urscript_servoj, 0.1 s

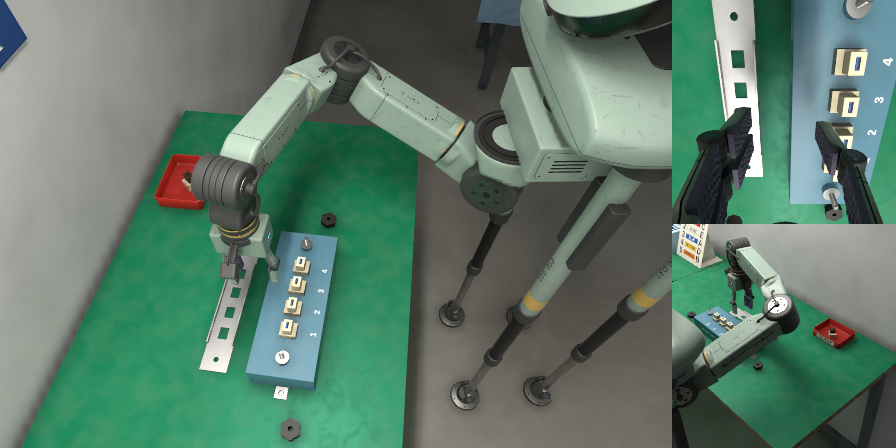R joints 31 112 -80 97 -66 97 -13, 683 178 126, -1 0 -100, -99 15 1, 57. Torso joints 555. Base. Camera 528 599 857, 1 -58 -81, -100 0 -2
servoj([0.5452, 1.9520, -1.3876, 1.6890, -1.1569, 1.6976, -0.2186])
rq_move(135)
set_torso([0.555])
set_base([0.000, 0.000, 0.0000])

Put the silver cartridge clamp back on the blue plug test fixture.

servoj([0.4728, 1.9142, -1.4565, 1.5326, -1.2265, 1.6912, -0.3327])
rq_move(95)
set_base([0.000, 0.000, -0.0003])
